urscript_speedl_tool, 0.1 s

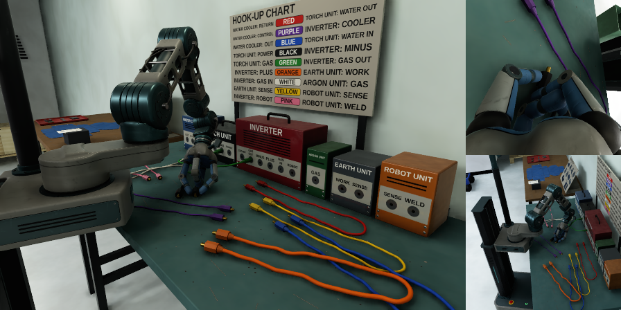R -125 374 888, -9 72 -69, -99 0 13, 18, tips 0 -17 156, -14 0 124, 0 20 158, 24 0 96. Base. Camera 391, -1 28 96, 100 2 0

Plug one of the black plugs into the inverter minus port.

speedl(in_tool([0.067, 0.042, -0.046, -0.04, 0.00, 0.03]), a=5)
rq_move(250)
set_thumb([0.000, 0.000, 0.000])
set_index([0.000, 0.000, 0.000])
set_middle([0.000, 0.000, 0.000])
set_ring([0.000, 0.000, 0.000])
set_base([0.000, 0.000, 0.00])
